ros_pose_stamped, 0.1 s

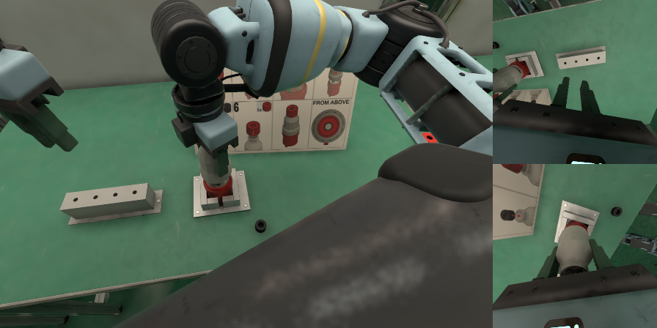R 420 -93 138, 0 0 -100, -99 -17 0, 53. L 490 110 230, 0 0 -100, 67 74 0, 22. Camera 177 -35 454, 52 -28 -81, -48 -88 0
right_pose: {position: {x: 0.4196, y: -0.0929, z: 0.1377}, orientation: {x: 0.765, y: -0.644, z: -0.002, w: 0.000}}
right_gripper: {position: 0.0532}
left_pose: {position: {x: 0.4899, y: 0.1099, z: 0.2303}, orientation: {x: 0.357, y: 0.934, z: -0.001, w: 0.002}}
left_gripper: {position: 0.0224}

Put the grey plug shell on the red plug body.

right_pose: {position: {x: 0.4196, y: -0.0929, z: 0.1317}, orientation: {x: 0.765, y: -0.644, z: -0.002, w: 0.000}}
right_gripper: {position: 0.0432}
left_pose: {position: {x: 0.4899, y: 0.1099, z: 0.2304}, orientation: {x: 0.357, y: 0.934, z: -0.001, w: 0.002}}
